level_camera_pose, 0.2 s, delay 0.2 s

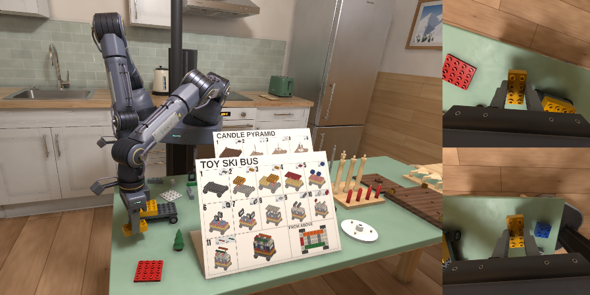R -320 471 903, 0 100 0, -44 0 90, 25. L -220 483 633, 0 100 0, -53 0 85, 30. Base. Camera 1298, 2 34 94, 100 -6 0
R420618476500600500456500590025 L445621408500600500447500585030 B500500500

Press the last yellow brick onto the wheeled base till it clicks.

R420604476500600500456500590000 L454607422500600500461500592000
